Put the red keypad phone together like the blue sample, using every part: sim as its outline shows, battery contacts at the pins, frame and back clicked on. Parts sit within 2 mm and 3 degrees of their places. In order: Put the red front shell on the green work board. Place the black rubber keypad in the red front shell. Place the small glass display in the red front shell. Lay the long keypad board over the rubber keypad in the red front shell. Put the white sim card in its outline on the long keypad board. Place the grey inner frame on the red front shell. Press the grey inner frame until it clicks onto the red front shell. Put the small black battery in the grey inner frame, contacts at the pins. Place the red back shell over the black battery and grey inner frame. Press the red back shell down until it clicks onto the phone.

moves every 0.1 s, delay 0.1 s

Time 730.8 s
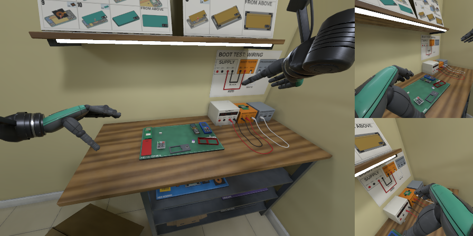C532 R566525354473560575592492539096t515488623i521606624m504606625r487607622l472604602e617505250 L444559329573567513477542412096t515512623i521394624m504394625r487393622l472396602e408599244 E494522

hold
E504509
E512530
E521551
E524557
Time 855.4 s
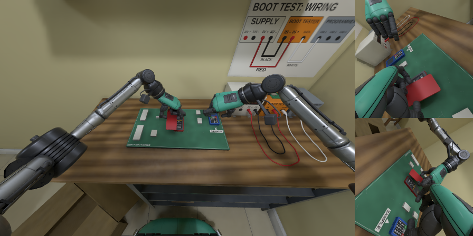C546 R540591343498594534400497502025t516519607i517575608m506544574r490540566l479539559e607573264 L497607354494600497400494503026t516481607i516424607m506457569r490459561l479460555e427570291 E500536

L516509506
L506506503
hold
hold
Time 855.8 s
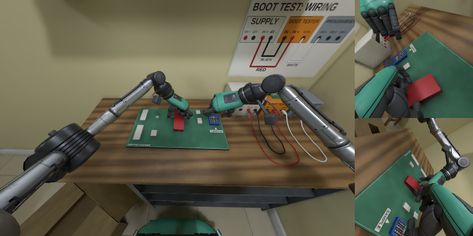C546 R540591343498594534400497502025t516519607i517575608m506544574r490540566l479539559e608573264 L500609355493600498400494503026t516481607i516424607m506457569r490459561l479460555e432569292 E500536

hold
L500499498
L500499497
L500500498
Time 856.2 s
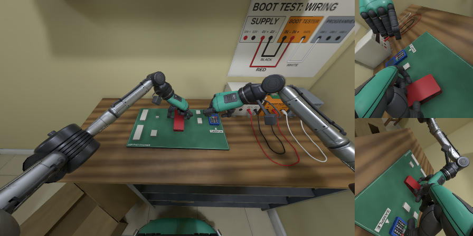C546 R540591343498594534400497502025t516519607i517575608m506544574r490540566l479539559e608573264 L500609354494600498400494503026t516481607i516424607m506457569r490459561l479460555e431570292 E500536

L500501499
L500501501
L500502502499500500500
L501506503497500500500
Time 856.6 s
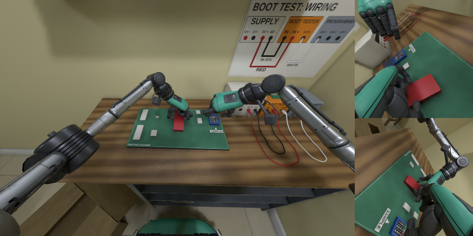C546 R540591343498594534400497502025t516519607i517575608m506544574r490540566l479539559e608573264 L500610355494600498400494503026t516481607i516424607m506457569r490459561l479460555e432570292 E500536

L500510503496501500500
L499508502
L498503501499500499500
L498501500500500496500
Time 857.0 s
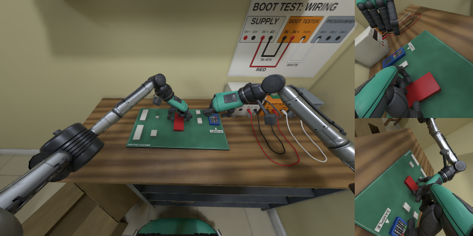C546 R540591343498594534400497502025t516519607i517575608m506544574r490540566l479539559e607573264 L500613355494600494400494504026t516481607i516424607m506457569r490459561l479460555e434569293 E500536

L497501500500500494500
L498501500500500495500
L499500500
hold
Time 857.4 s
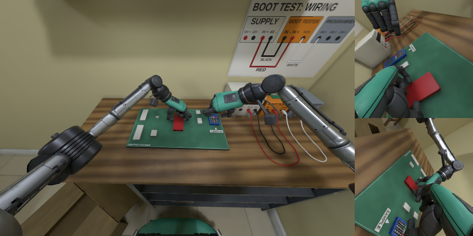C546 R540591343498594534400497502025t516519607i517575608m506544574r490540566l479539559e608573264 L500613355500600494400501504026t516481607i516424607m506457569r490459561l479460555e433571292 E500536

hold
Lt499499500i500502500
Lt500499500i500500501
Lt499501500i500499500
L500499500t499502500i500498500
L500498500t500502500
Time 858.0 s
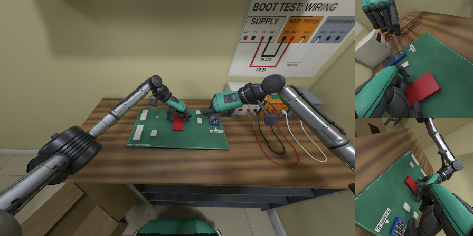C546 R540591343498594534400497502025t516519607i517575608m506544574r490540566l479539559e608573264 L500613355500600494400500504027t516482607i516423608m506457569r490459561l479460555e433571292 E500536

L500495500m500500501r500500501
L500492499m500500503r500500502l500500502
L500491499t500501500m500500504r500501503l500501503
L500493500m500500504r500501503
